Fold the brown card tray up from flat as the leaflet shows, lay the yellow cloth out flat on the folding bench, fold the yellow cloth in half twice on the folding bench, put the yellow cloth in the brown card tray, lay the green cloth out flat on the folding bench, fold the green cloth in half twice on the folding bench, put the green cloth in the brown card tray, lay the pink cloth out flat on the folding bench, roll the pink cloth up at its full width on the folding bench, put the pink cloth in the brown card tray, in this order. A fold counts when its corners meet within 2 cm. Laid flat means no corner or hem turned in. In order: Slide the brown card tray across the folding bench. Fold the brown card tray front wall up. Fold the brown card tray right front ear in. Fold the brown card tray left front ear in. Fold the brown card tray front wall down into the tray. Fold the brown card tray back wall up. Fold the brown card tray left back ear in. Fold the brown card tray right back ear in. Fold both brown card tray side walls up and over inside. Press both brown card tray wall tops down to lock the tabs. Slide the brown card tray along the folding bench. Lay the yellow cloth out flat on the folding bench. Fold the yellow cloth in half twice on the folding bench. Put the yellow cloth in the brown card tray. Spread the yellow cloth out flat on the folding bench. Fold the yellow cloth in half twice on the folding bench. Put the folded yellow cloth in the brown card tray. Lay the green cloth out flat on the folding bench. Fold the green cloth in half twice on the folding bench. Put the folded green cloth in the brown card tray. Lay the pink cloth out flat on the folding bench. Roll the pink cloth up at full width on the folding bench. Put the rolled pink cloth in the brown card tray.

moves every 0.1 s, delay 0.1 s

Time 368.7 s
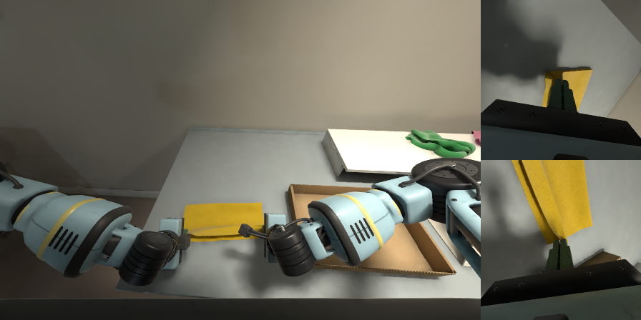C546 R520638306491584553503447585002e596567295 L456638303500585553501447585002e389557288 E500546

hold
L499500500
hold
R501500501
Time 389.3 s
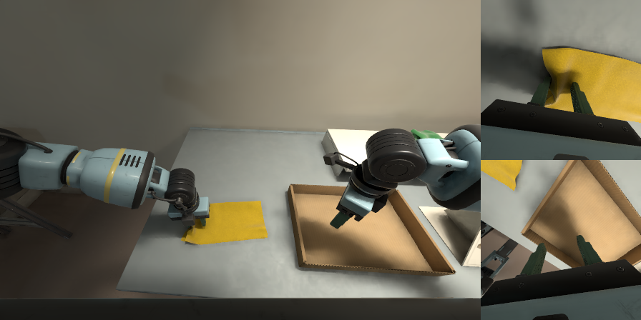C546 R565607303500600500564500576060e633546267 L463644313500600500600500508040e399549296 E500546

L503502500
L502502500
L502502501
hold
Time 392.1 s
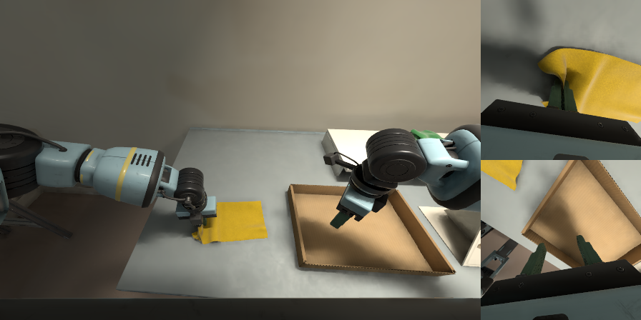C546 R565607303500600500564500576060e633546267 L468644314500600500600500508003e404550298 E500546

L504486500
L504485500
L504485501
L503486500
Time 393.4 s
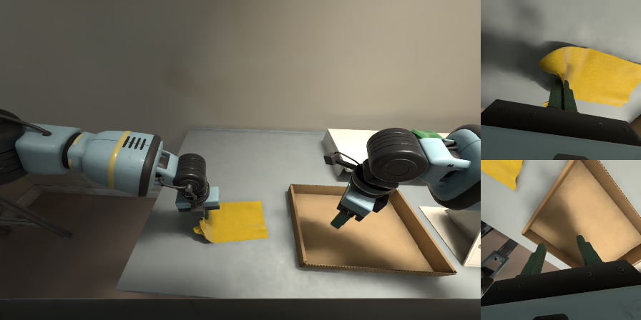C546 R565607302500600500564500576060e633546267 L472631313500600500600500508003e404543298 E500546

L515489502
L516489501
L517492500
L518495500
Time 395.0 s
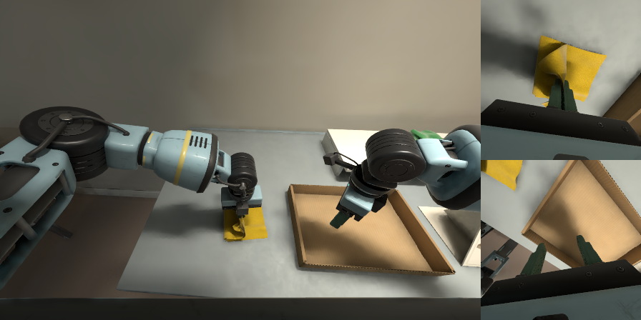C546 R565607303500600500564500576060e633546267 L502634316500600500600500508003e431547305 E500546

L503507500
L503507500
L503507500
L503507500
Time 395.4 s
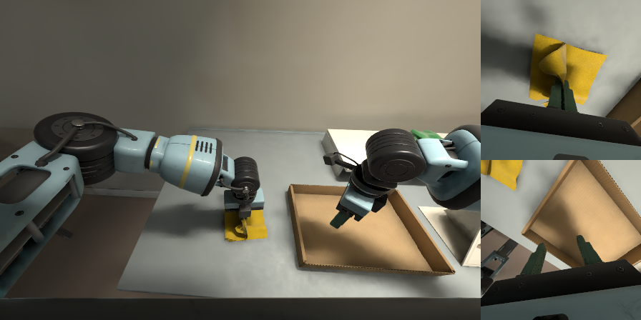C546 R565607303500600500564500576060e633546267 L503637316500600500600500508003e433550305 E500546

L502505500
hold
hold
hold
L496500500500500500514
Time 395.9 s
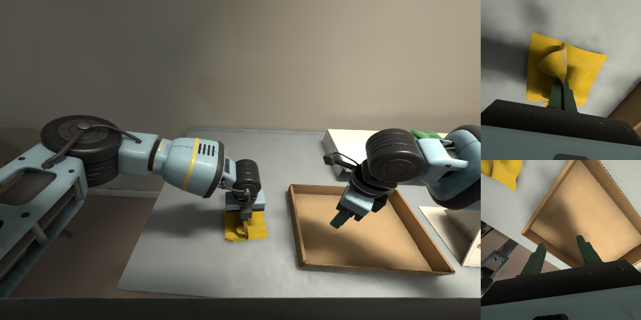C546 R565607303500600500564500576060e633546267 L504639316500600500600500508003e435551305 E500546

L493499500500500500527
L492499500
L492499499500500500526
L492499499
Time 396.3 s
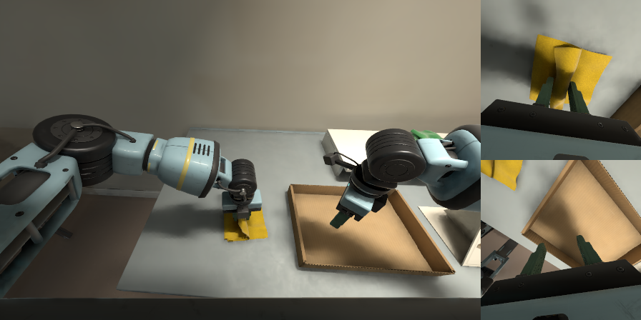C546 R565607303500600500564500576060e633546267 L501639316500600500600500508036e432551304 E500546

L492500500500500500513
L498500500
L504499500500500500513
L506499500
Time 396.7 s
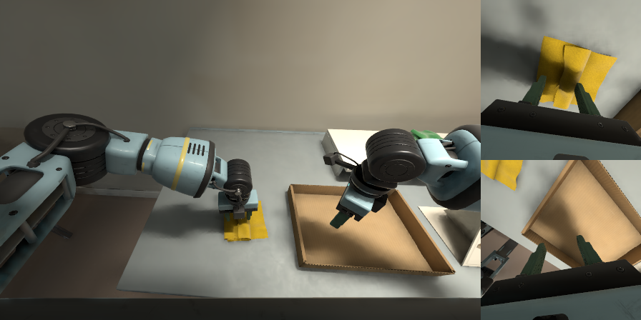C546 R565607303500600500564500576060e633546267 L499638316500600500600500508063e430550304 E500546

L506500500500500501513
L506500500
L506499501500500500513
L506499501
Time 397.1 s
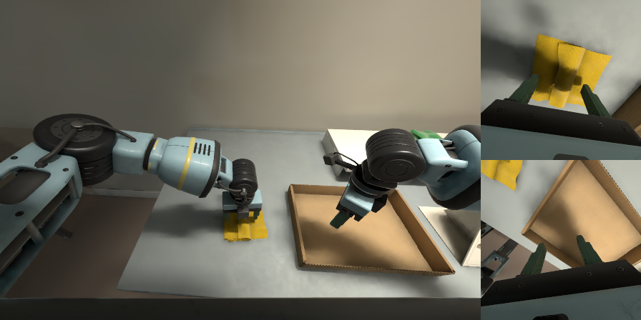C546 R565607303500600500564500576060e633546267 L502638316499600500600501508089e432551305 E500546

L506499501
hold
hold
L500500500
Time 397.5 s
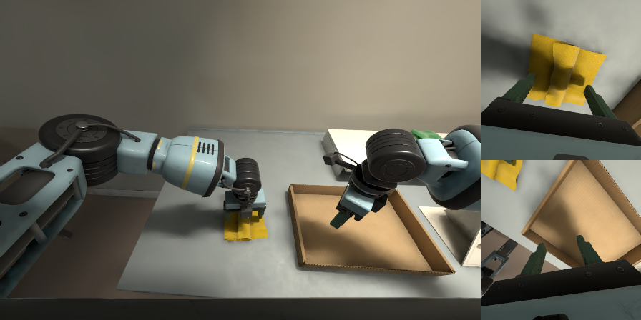C546 R565607303500600500564500576060e633546267 L503638316499600500600501508095e434551305 E500546

hold
L500500500500500500503
L500502499
L501505498500500500494
L501507497
L500507497500500500494
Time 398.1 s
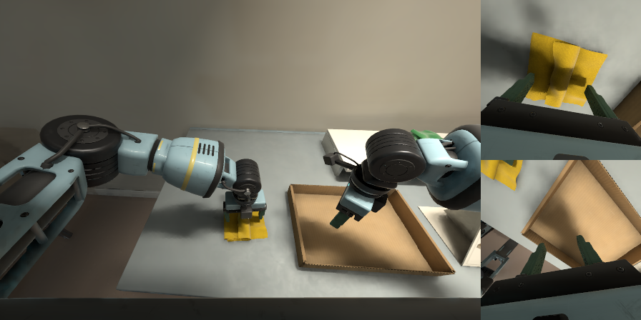C546 R565607303500600500564500576060e633546267 L504639316499600500600501508096e435552305 E500546

L500506497
L502506497
L504504498
L506501499500500500495
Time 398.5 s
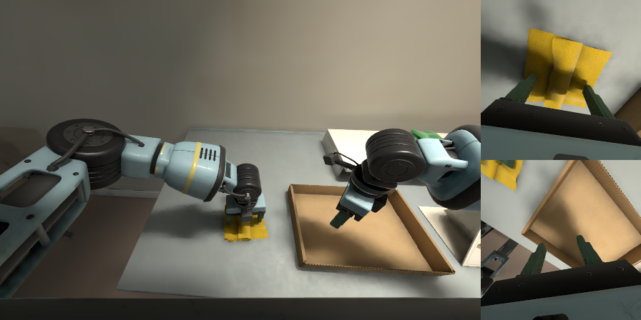C546 R565607303500600500564500576060e633546267 L504642314500600500600500508090e435553304 E500546

L508500501
L509500501
L508500501
L508499500500500500496
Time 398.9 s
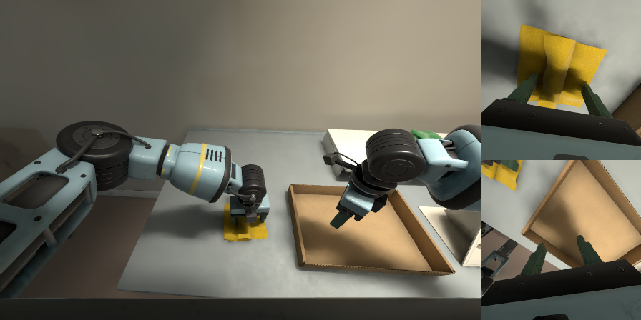C546 R565607303500600500564500576060e633546267 L507642314499600500600501508085e438554304 E500546

L508499500
L508500500
L508500500
L509500501500500500496
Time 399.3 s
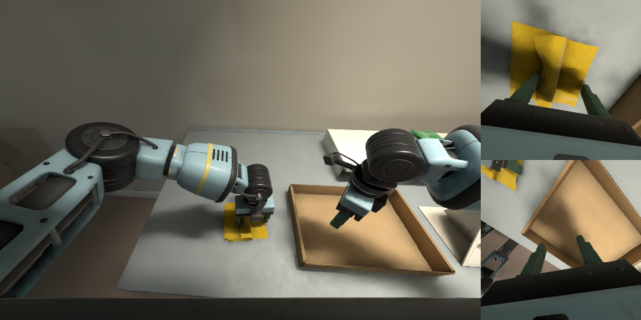C546 R565607303500600500564500576060e633546267 L511642315499600500600501508081e442555304 E500546

L508500501
L508501501
L508501502
L508500501
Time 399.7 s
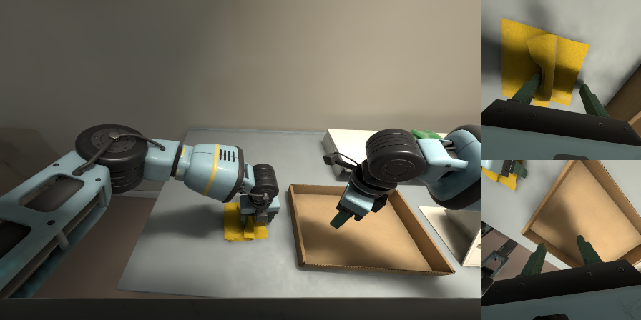C546 R565607303500600500564500576060e633546267 L515642315499600500600501508077e445556304 E500546

hold
L501500500500500499503
hold
L500500500500500500494
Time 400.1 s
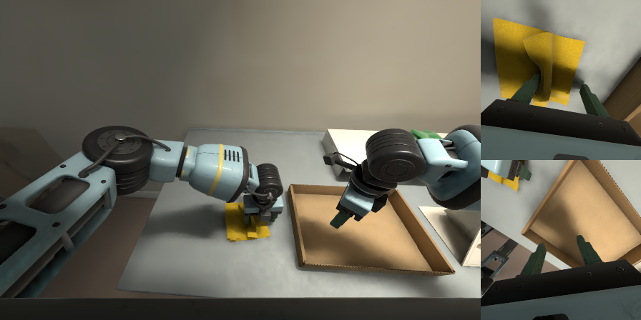C546 R565607303500600500564500576060e633546267 L517642315500600500600500508081e447556304 E500546

hold
hold
hold
L503500501500500500496
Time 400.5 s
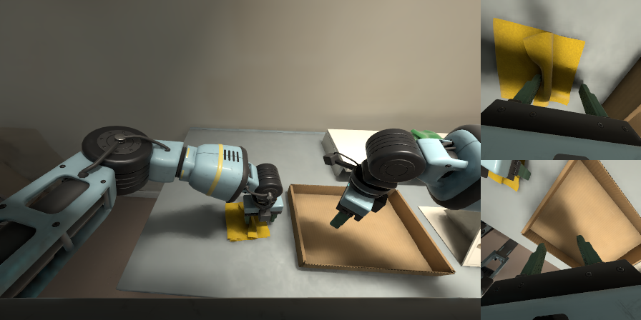C546 R565607303500600500564500576060e633546267 L517642315500600500600500508075e447556304 E500546

L505501501500500500492
L507501500e507498500
L507500500500500500496
L506499501
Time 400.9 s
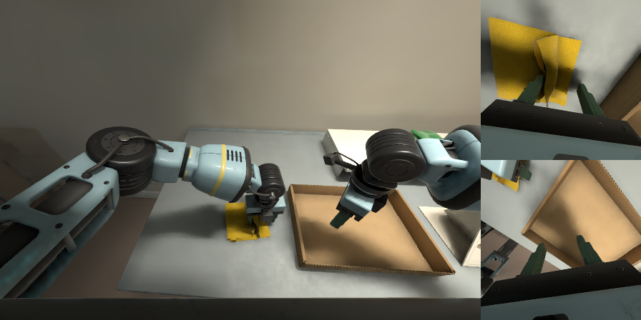C546 R565607303500600500564500576060e633546267 L519642315500600500600500508067e449556303 E500546

L506499501500500500495
L506500500
L507500500500500500496
L507500500
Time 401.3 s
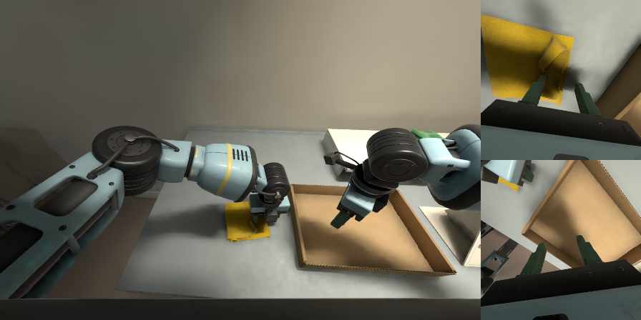C546 R565607303500600500564500576060e633546267 L521641315500600500600501508058e452556303 E500546

L507500500500500500496
L506499500
L507499501500500500495
L507500501
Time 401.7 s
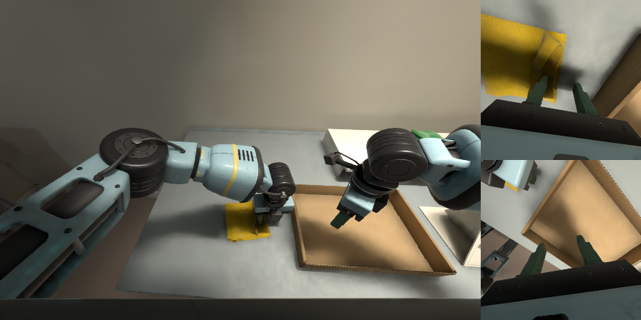C546 R565607302500600500564500576060e633546267 L524641315499600500600501508050e455556302 E500546

L506499500
L504494501
L503489501
L502487500
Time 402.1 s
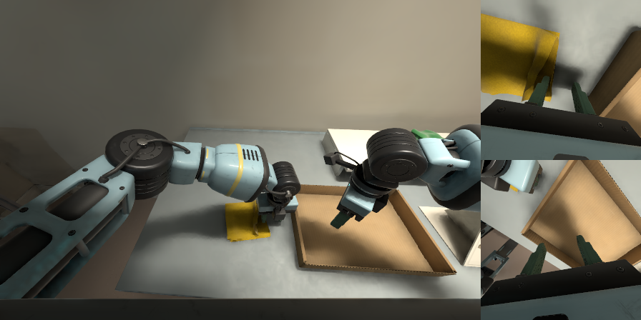C546 R565607302500600500564500576060e633546267 L527640316499600500600501508045e457556302 E500546

L502487499
L501487500
L501488500
L501492500
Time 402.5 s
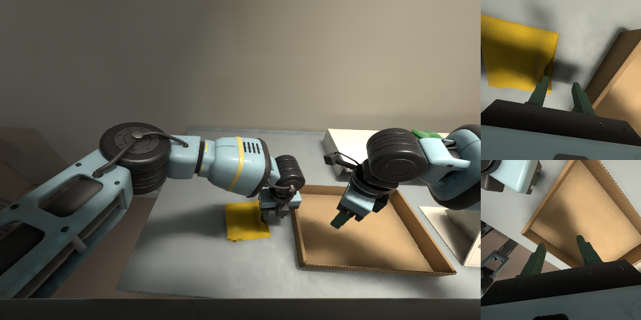C546 R565607303500600500564500576060e633546267 L528634316499600500600501508045e457553302 E500546

hold
hold
hold
R500500500500505500505 L485492499500500500505
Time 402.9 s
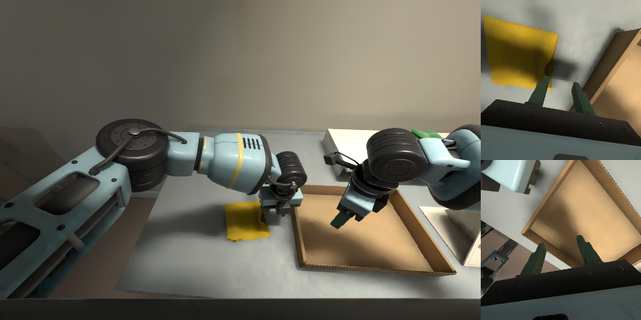C546 R565607302500600500564500576060e633546267 L528632316499600500600501508045e457552302 E500546

R500500500500510500500 L471483497500500500504
R499499500500511500500 L464479497
R498500500500511500500e499497502 L464480496
R490504502500510500500e494498509 L464479495e462480501
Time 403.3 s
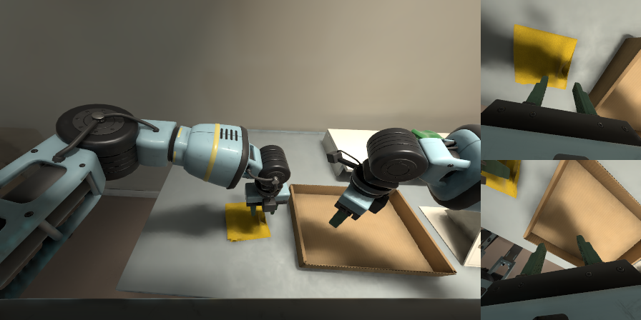C546 R565606302500600500574500567060e633546267 L516625314500600500600500508049e446546304 E500546

R482507504500509500506e487501517 L464480494e463480498
R477507505500509500500 L466486496500497500505
R477510505500508500500 L466494495500495500504
R477509505500508500500 L468495495500494500500
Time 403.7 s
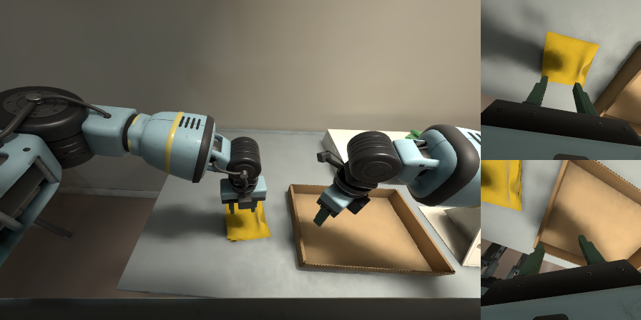C546 R557610304500600500583500555066e629547273 L500619312500600500599500511054e429539304 E500546

R478508505500509500500 L469495494499493500500
R478508505501508500504 L469496494499493501500
R478508505501508500500 L467496495500494501500
R479508504500508500500 L467495496500494500500e469492489
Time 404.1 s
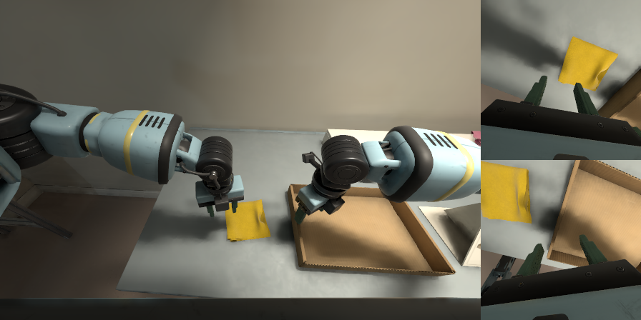C546 R547614307500600500590500544070e621549282 L486617310500600500598500521053e415537301 E500546

R479508504500508500500 L468494497500494500503
R478508505500509500500e480503515 L468494496500494500500
R477508505500509501500e479503515 L468495495500494500500
R477508505500508501500 L468496496500494500500
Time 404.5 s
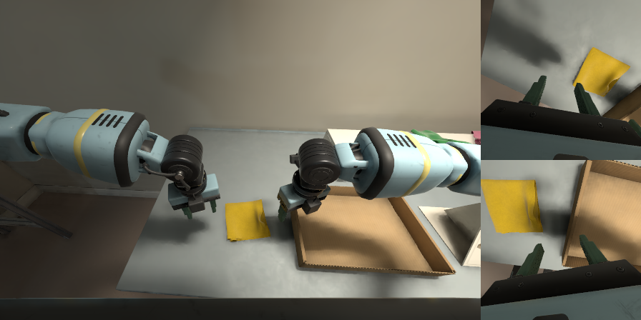C546 R537617309500600500595500532070e612552289 L472614308500600501595500530056e401534296 E500546

R478509504500508500500 L467496495499493501500
R478508505500508500500 L467494495499493501500
R479510504500508500500 L467495495500494500503e473496478
R482511504501506500500 L468496495500494500500
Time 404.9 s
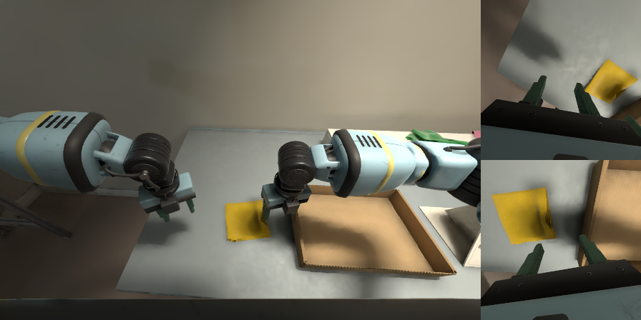C546 R527621310500600500598500520070e603554294 L457611306500600500592500539056e388533287 E500546

R487513502500504500500 L468495495500494500500
R489515501500503500500 L467495495500494500500
R489514502501503500500 L470496496500494501500
R489514501500503500500 L481498498499496501500
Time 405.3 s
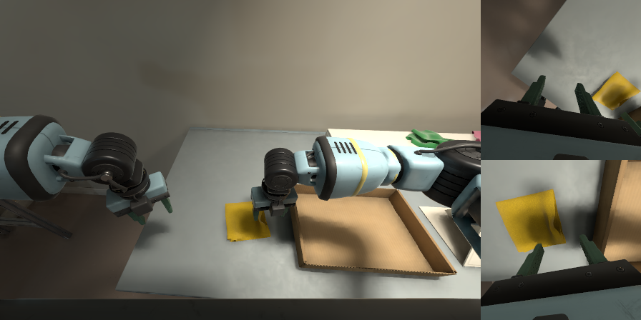C546 R521627311500600500599500513070e596558297 L443609304500600501588499548059e375533276 E500546

R490514502500503501500 L494499500500499500504
R490515502500502501500 L500500501500500500500
R491514502500502500500 L501500500
R493507501 L500500500500500500497
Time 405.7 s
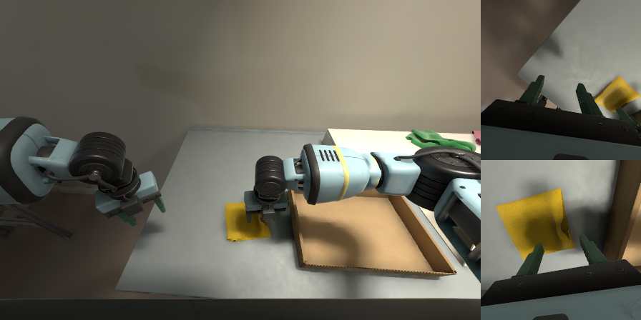C546 R517633312500600500600500509070e591562298 L439609303500600500587500550063e372534272 E500546

R497502500500501500500 L500500500
R500500500
hold
hold
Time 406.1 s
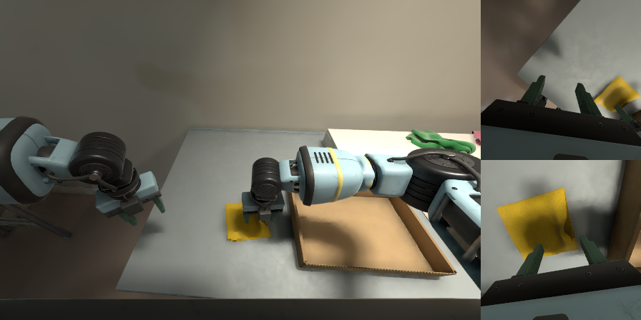C546 R516634312500600500600500508070e590564298 L439609303500600500587500549060e372534272 E500546

hold
R500506500e499500500
R499513500500500501500e499504499
R499516500e500507498
R501515500500500501500
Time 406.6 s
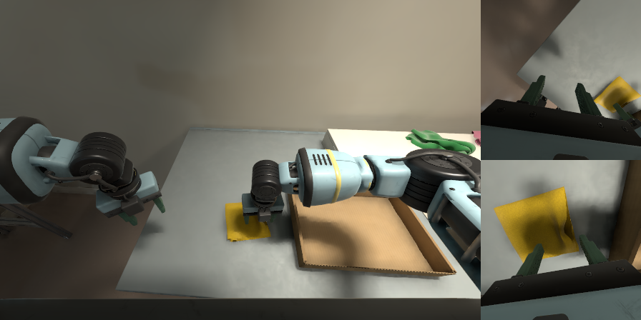C546 R515637313499600500600501508070e589565298 L440609303500600500587500549060e372534272 E500546

R501510499
R501506500
R500504501
R500505500
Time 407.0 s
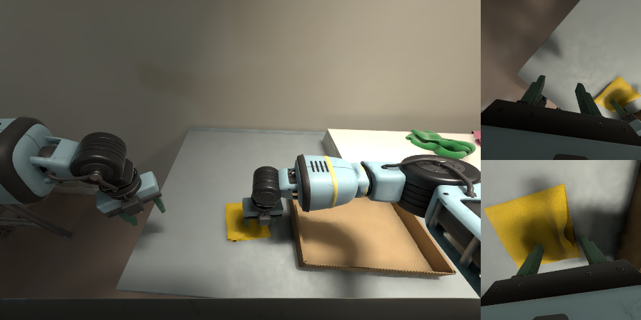C546 R516642313498600500600502508070e589567298 L440609303500600500587500549060e372534272 E500546

R500505500
R500504500500500500495
R498502500
R498502500500500500495
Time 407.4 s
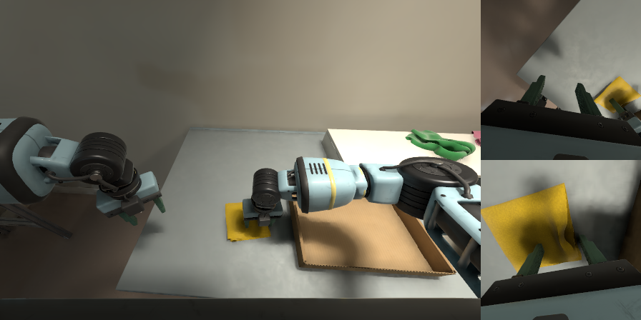C546 R516644313498600500600502508065e589568297 L440609304500600500587500549060e372534272 E500546

R498502500
R498502500500500500494
R498502500
R498501499500500499495
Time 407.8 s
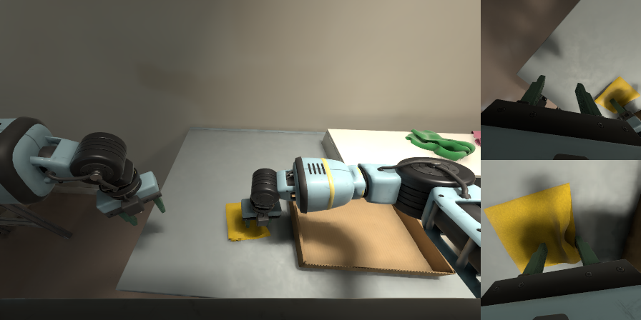C546 R514644313497600500600503508054e588569298 L440609304500600500587500549060e372534272 E500546

R498501499
R498502500500500499495 L500500500
R497502500
R497502499500500500495
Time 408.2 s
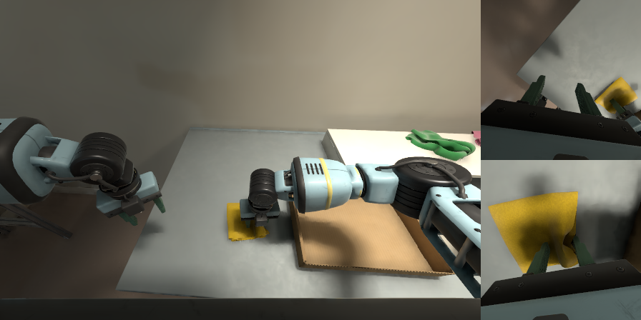C546 R513644313498600500600502508045e587569298 L440609303500600500587500550060e372534272 E500546

R497502499
R497501499500500500495
R497501499
R498502500
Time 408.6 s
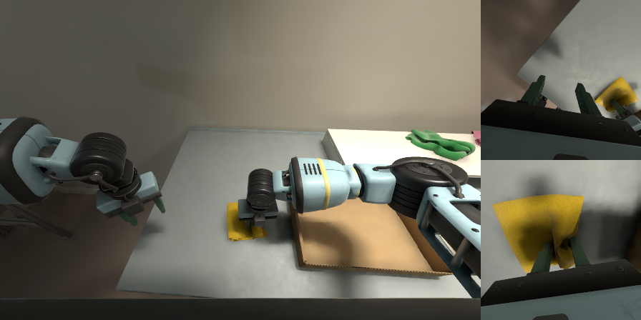C546 R512644312498600500600502508035e586569298 L440609303500600500587500549060e372534272 E500546

hold
hold
hold
R498501500500500500494
R497501500500500500490
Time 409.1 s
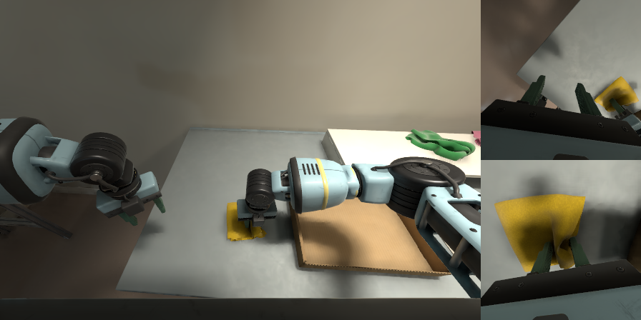C546 R511644312498600500600502508035e586569298 L440609303500600500587500549060e372534272 E500546

R497501499
R498501499500501499494
R497501499
R497501500500500500494
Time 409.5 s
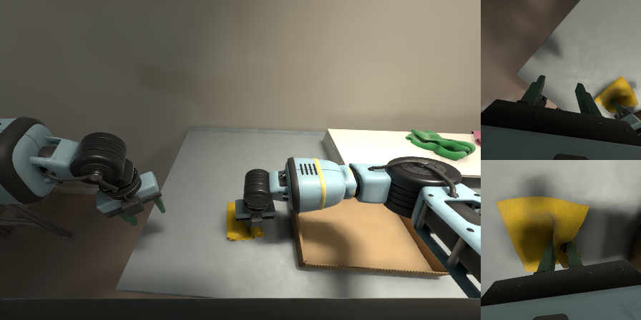C546 R510644312498600500600502508020e584569299 L440609303500600500587500549060e372534272 E500546

R497501500
R497501499500500500494
R497501499
R497502500500500500495
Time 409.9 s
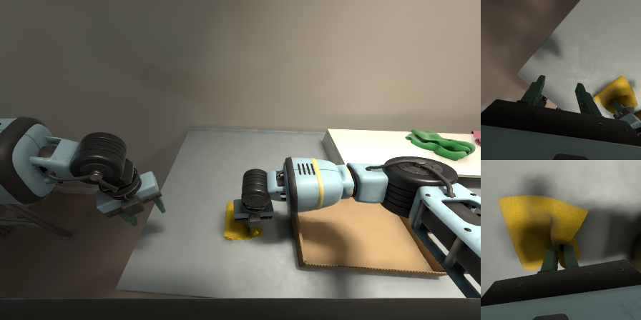C546 R509644312498600500600502508012e583569299 L440609303500600500587500549060e372534272 E500546

R497502500
R497502499500500500495
R497503499
R497501500
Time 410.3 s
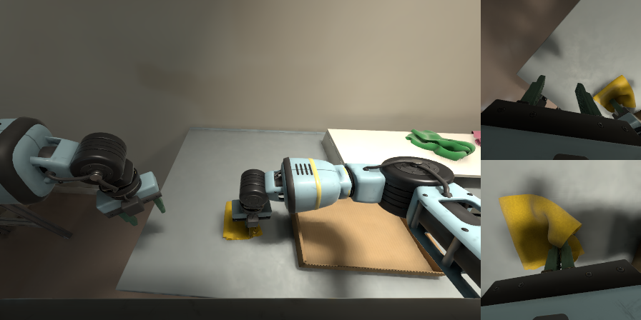C546 R507644312498600500600502508004e582570299 L440609303500600500587500550060e372534272 E500546

hold
hold
R500501500500500500490
hold
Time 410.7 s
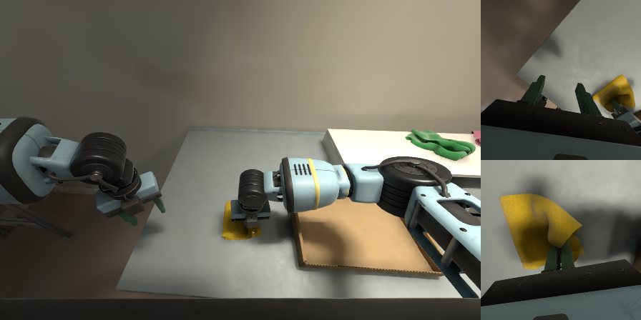C546 R507644312498600501600502508004e581570299 L440609303500600500587500549060e372534272 E500546

hold
R500495500
R500488500
R500485501500500499500e500489503
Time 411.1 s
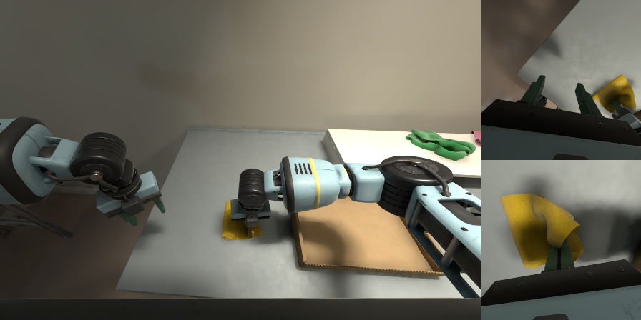C546 R507642312498600501600502508004e582569299 L440609303500600500587500549060e372534272 E500546

R500485500e499488504
R500484499499500499500
R501484499
R504480500
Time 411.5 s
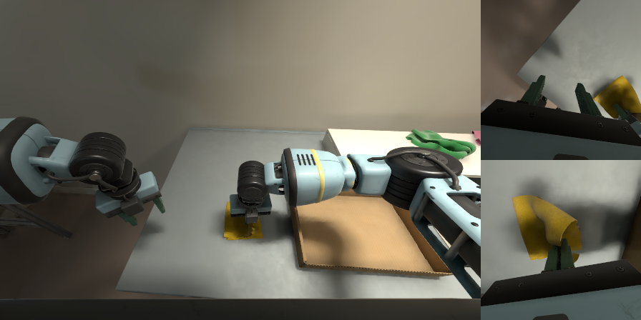C546 R507635312499600500600501508004e582565300 L440609303500600500587500549060e372534272 E500546

R506477499
R507476498
R507475498
R507476498
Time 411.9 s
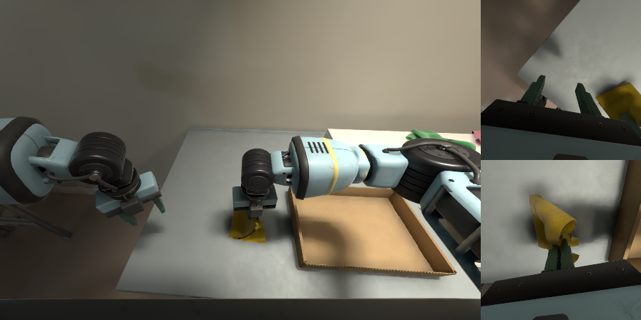C546 R510625311499600500600501508004e585560301 L440609303500600500587500549060e372534272 E500546

R507476498
R507477497e507484499
R507476498
R506476498
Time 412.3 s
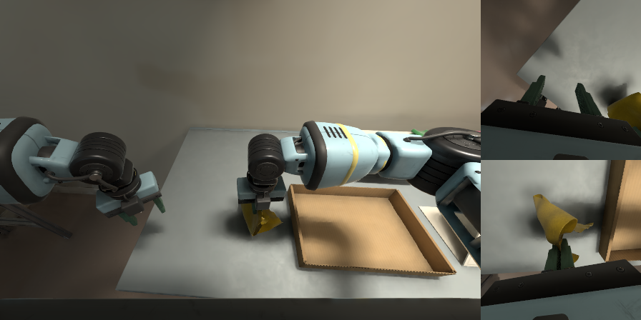C546 R513614310499600500600501508004e589554300 L440609303500600500587500550060e372534272 E500546

R506478497
R503486498
R501496500
hold
